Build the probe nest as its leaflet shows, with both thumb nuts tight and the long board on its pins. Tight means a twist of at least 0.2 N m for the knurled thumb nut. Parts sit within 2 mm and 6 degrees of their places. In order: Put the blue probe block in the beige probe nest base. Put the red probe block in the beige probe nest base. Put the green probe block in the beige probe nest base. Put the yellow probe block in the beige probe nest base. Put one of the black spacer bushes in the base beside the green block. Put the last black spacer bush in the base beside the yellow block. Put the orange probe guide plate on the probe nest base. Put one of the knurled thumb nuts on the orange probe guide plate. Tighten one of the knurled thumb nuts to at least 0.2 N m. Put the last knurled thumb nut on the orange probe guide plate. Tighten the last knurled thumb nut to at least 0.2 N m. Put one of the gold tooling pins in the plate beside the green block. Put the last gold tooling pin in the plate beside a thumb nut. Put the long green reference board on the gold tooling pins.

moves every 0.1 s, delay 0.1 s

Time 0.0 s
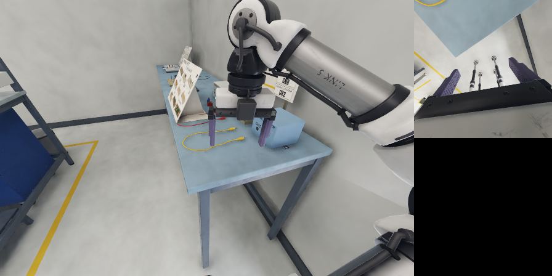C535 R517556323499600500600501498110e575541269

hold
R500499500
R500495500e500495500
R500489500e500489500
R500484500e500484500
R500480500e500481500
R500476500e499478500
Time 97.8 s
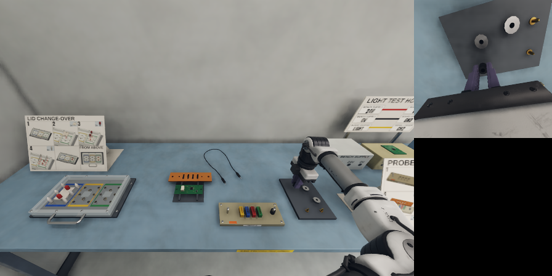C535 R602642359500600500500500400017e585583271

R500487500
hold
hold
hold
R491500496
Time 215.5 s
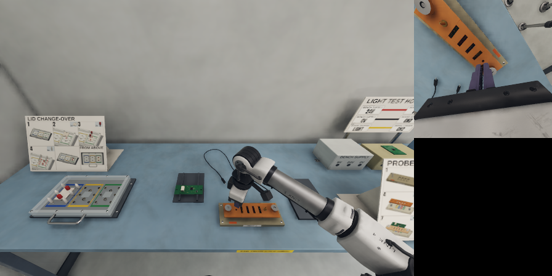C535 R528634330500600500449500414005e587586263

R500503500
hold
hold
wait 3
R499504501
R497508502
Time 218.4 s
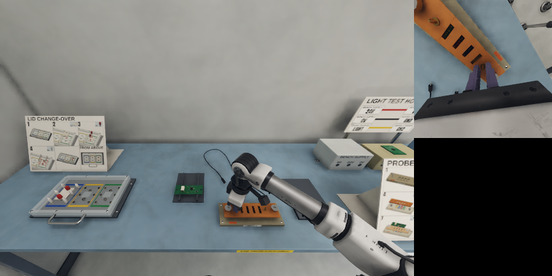C535 R528640330500600499450500414014e587589263

R489476506500496500540
R478485513500493500540
R466495519500490500540e488498542
R456502525500487500526e482500552
R450504528500485500500e476499557
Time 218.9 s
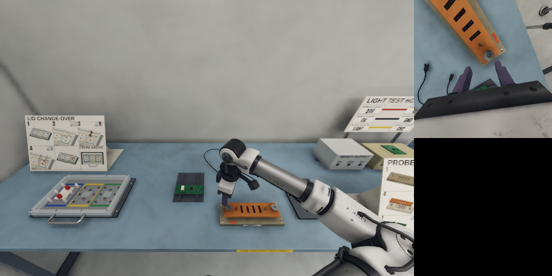C535 R516631337500600500461500408059e584583275

R447504529500485500500e469498558
R447504529501485500500e466501554
R450504528501485500500
R454504525500486501500
R462504521500489501500
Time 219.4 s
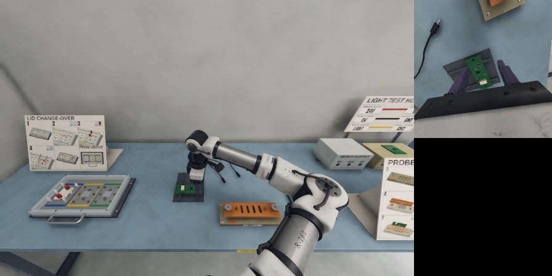C535 R489633352501600499488499401063e567583304

R471505517501491500500
R482510511501494500500
R491515505
R497514502
R500509500
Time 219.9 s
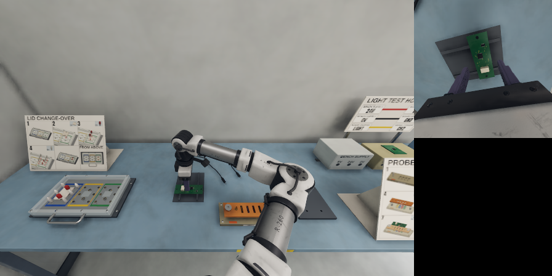C535 R477638359501600499500499400063e556584316

R500505500
R500503500
hold
hold
hold
R500507500
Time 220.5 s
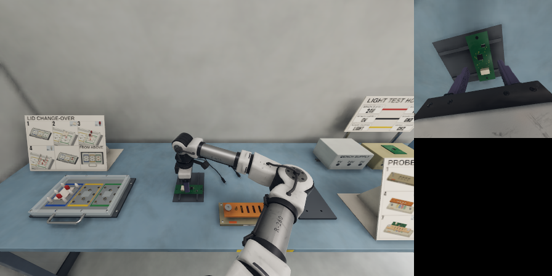C535 R477641359500600500500500400063e556586315

R500515500
R501519500
R501518501
R500514500
R499510500
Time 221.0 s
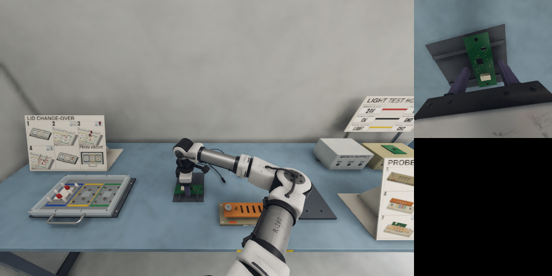C535 R477648359500600500499500400063e556589315

R500505500
hold
hold
R500500500500499500480
hold
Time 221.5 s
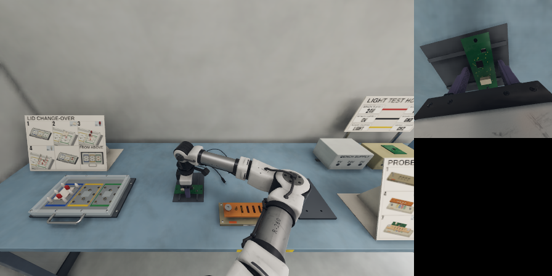C535 R477650359500600500500500400063e556590315

hold
hold
hold
hold
R500498500
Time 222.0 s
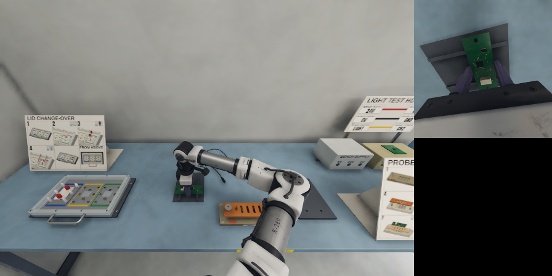C535 R477650359500600500500500400049e556590315

R500491500500500500493
R500483500500500500504
R500477500e501491500
R500474500e501490500
R500480500e501491500
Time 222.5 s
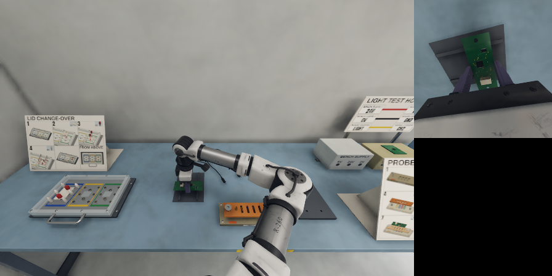C535 R477643359500600500500500400049e556588315

R500487500e499495501
hold
hold
hold
R502492499
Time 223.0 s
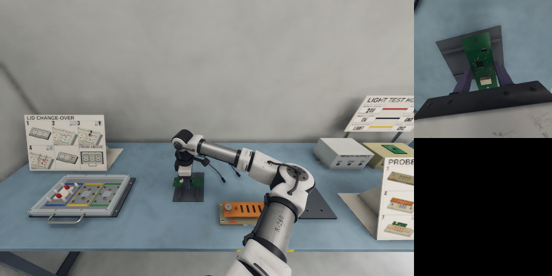C535 R477637359500600500500500400049e556584315

R505484497
R516484493
R528490488
R541495482
R550498478
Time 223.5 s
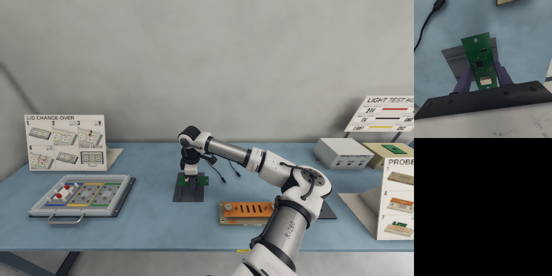C535 R486631355500600500500500400049e562582310

R554500476
R555500476
R555500476
R555500476
R554500476e521508444
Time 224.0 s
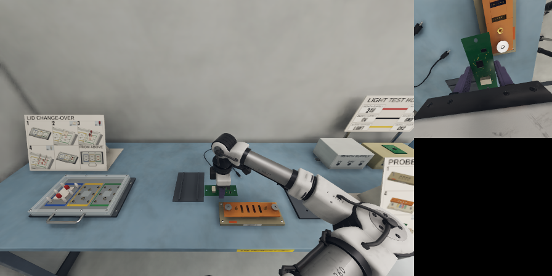C535 R516631342500600500501500400049e580583284

R551500478
R544500481
R536501485
R526503489500501500500
R517506493
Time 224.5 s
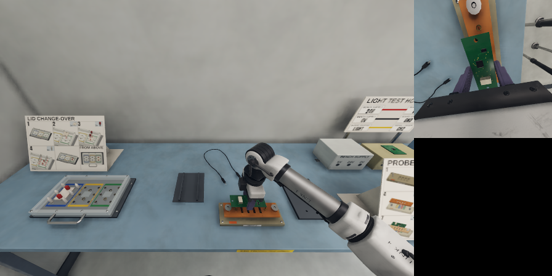C535 R540632332500600500500500400049e588586258

R508507497
R502507499
R500505500
R500503500
hold
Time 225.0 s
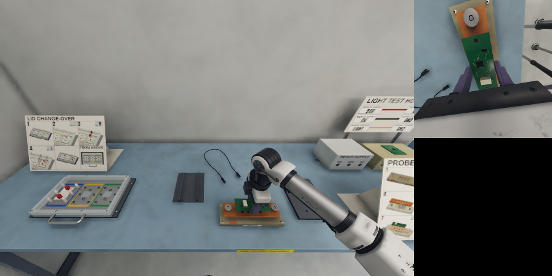C535 R543635330500600500500500400049e589588253

R500501500
hold
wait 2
R498502500
R497505500
R498505500
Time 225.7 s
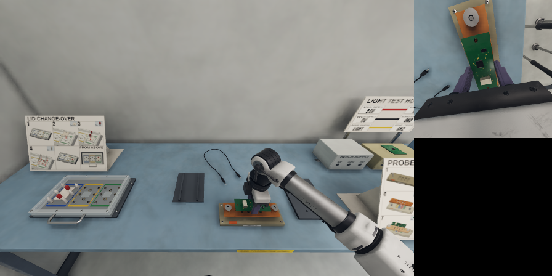C535 R542636330500600500500500400049e589588253

R500504499
R502504499
R503504500
R502504500
R500504500
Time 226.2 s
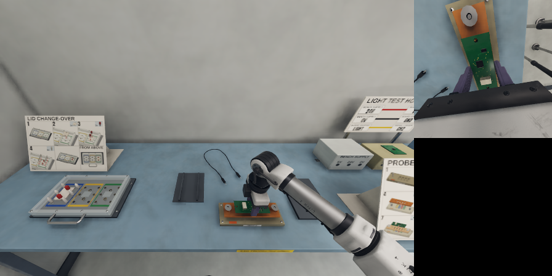C535 R543639330500600500500500400049e588590253

hold
hold
R500500500
hold
R500501500
R500504500
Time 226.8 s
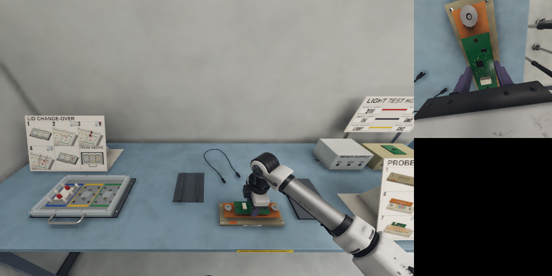C535 R543640330500600500500500400049e588590252

R500508500
R500508500
R500506500
hold
hold
R500502500500499500514
